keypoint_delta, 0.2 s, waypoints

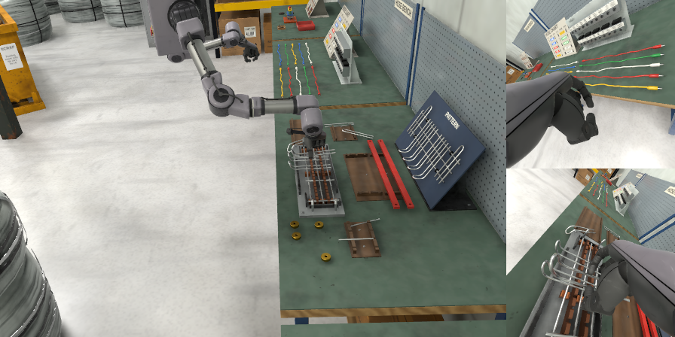R 165 856 1465, 0 100 0, 22 0 98, 12, tips 15 27 109, 22 61 110, 5 45 63, -12 43 56, -28 40 51. L -64 763 2379, 0 100 0, -72 0 -70, 2, tips 15 -34 108, 22 -59 109, 5 -43 74, -11 -40 66, -27 -38 60. Base. Camera 955, -4 52 85, 100 7 0

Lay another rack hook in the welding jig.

R490517459501500510495500488t502512495i499490495m500500500r500500500l500500500 L500500500497500497503500503t500501500i500500500m500500500r500500500l500500500
